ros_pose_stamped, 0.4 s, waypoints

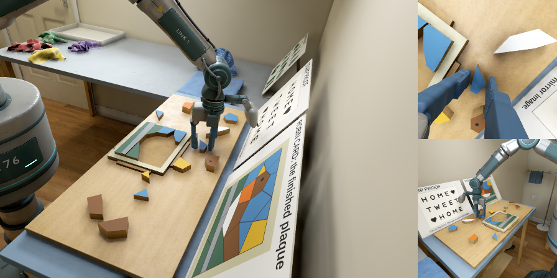R 541 407 35, 0 0 -100, 82 57 0, 34. Camera 887 -199 554, -41 71 -58, 83 55 9
pose: {position: {x: 0.5414, y: 0.4073, z: 0.0345}, orientation: {x: 0.465, y: 0.885, z: -0.001, w: 0.001}}
gripper: {position: 0.0343}

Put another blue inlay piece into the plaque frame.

pose: {position: {x: 0.5411, y: 0.4068, z: 0.0308}, orientation: {x: 0.467, y: 0.884, z: 0.000, w: 0.001}}
gripper: {position: 0.0223}
